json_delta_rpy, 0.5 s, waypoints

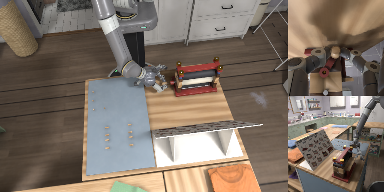R 482 163 34, -6 70 -71, -100 0 9, 15, tips 0 -21 175, 30 106 172, 0 17 177, -30 94 176. Base. Camera 1213 -7 1055, -54 4 -84, 13 99 -4

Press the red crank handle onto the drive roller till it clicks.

{"arm": {"position": {"x": -0.8, "y": 9.1, "z": 0.5}, "rotation": {"roll": 0.2, "pitch": -0.1, "yaw": 0.0}, "grip": 0.00, "thumb": {"thumb_x": 0.0, "thumb_y": 22.0, "thumb_z": -9.6}, "index": {"index_x": 0.0, "index_y": 2.1, "index_z": -1.4}, "middle": {"middle_x": 0.0, "middle_y": -31.2, "middle_z": -15.1}, "ring": {"ring_x": 0.0, "ring_y": 0.1, "ring_z": -0.1}}, "base": {"forward": 0.1, "left": 0.0, "turn_left": 0.0}}
